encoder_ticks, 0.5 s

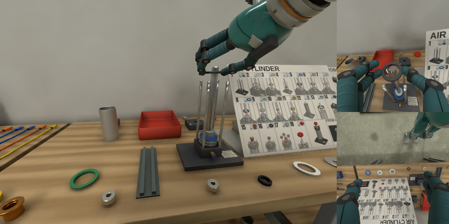R joints 19 143 -4 106 -37 85 102, 306 -393 362, 2 0 -100, 0 100 0, 126, tips 0 -75 146, 12 74 147, -12 74 147. L joints 123 3 -93 79 -124 90 11, 504 -175 248, 88 11 -47, 2 -98 -20, 44, tips 0 27 145, 12 -37 147, -12 -30 149. Torso joints 487. Base. Head -9 17. Camera 200 -14 240, 94 -14 -30, -15 -99 0
2261,3680,2008,3249,1629,3019,3208,126,0,-75,146,12,74,147,-12,74,147,3446,2080,991,2947,636,3069,2173,44,0,27,145,12,-37,147,-12,-30,149,487,0,0,2048,1950,2244

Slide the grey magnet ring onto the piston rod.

2260,3680,2008,3249,1629,3019,3208,126,0,-75,146,12,74,147,-12,74,147,3443,2061,987,2930,642,3072,2162,30,0,20,144,12,-38,147,-12,-21,147,487,0,0,2048,1949,2244
